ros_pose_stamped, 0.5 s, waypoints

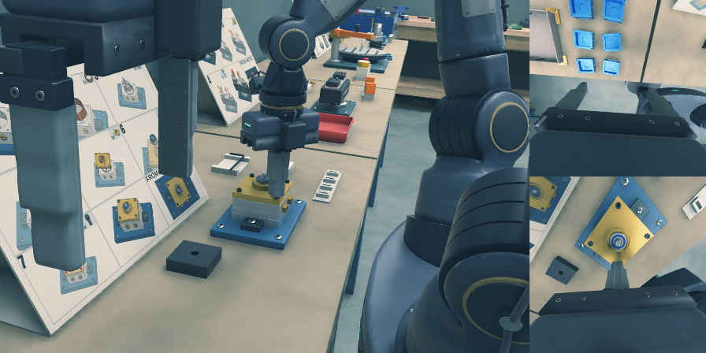R 341 -133 80, -2 1 -100, -69 -72 0, 0. L 303 385 284, 0 0 -100, 0 -100 0, 110. Base. Camera 166 624 402, 23 -90 -36, -96 -27 7
right_pose: {position: {x: 0.3409, y: -0.1326, z: 0.0800}, orientation: {x: -0.929, y: 0.371, z: 0.010, w: 0.001}}
right_gripper: {position: 0.0000}
left_pose: {position: {x: 0.3030, y: 0.3854, z: 0.2840}, orientation: {x: 1.000, y: 0.000, z: -0.001, w: 0.000}}
left_gripper: {position: 0.1100}
base: {forward: 0.0000, left: 0.0000, turn_left: 0.000}

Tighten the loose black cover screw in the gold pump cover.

right_pose: {position: {x: 0.3205, y: -0.1610, z: 0.1468}, orientation: {x: -0.929, y: 0.370, z: 0.010, w: 0.001}}
right_gripper: {position: 0.0400}
left_pose: {position: {x: 0.3028, y: 0.3853, z: 0.2834}, orientation: {x: 1.000, y: 0.000, z: -0.001, w: 0.000}}
base: {forward: -0.0002, left: -0.0001, turn_left: 0.000}
